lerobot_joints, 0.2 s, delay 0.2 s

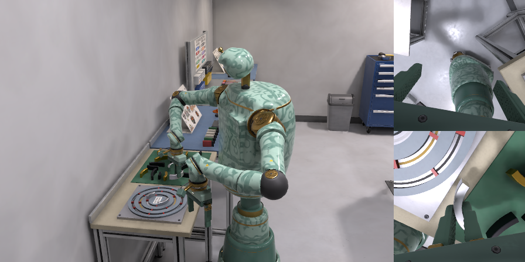R joints 80 58 -114 127 83 -79 80, 304 -243 927, 0 0 -100, 34 -94 0, 13. L joints 56 69 -65 129 108 -109 108, 337 296 1024, 0 0 -100, 27 -96 0, 110. Torso joints 436. Base. Camera 634 1437 1804, -24 -91 -35, -96 26 -3
{"right_j1.pos": 79.5, "right_j2.pos": 57.7, "right_j3.pos": -114.4, "right_j4.pos": 127.4, "right_j5.pos": 82.9, "right_j6.pos": -79.5, "right_j7.pos": 80.2, "right_grip.pos": 12, "left_j1.pos": 55.6, "left_j2.pos": 68.8, "left_j3.pos": -65.4, "left_j4.pos": 128.8, "left_j5.pos": 108.2, "left_j6.pos": -109.0, "left_j7.pos": 107.9, "left_grip.pos": 100, "t1.pos": 436.0, "forward.pos": 0.0, "left.pos": 0.0, "turn_left.pos": 0.0}

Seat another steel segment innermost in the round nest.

{"right_j1.pos": 81.3, "right_j2.pos": 50.0, "right_j3.pos": -113.6, "right_j4.pos": 122.3, "right_j5.pos": 86.9, "right_j6.pos": -79.8, "right_j7.pos": 53.1, "right_grip.pos": 0, "left_j1.pos": 55.8, "left_j2.pos": 68.9, "left_j3.pos": -65.3, "left_j4.pos": 128.9, "left_j5.pos": 108.4, "left_j6.pos": -109.1, "left_j7.pos": 108.0, "left_grip.pos": 100, "t1.pos": 435.0, "forward.pos": 0.0, "left.pos": 0.0, "turn_left.pos": 0.0}
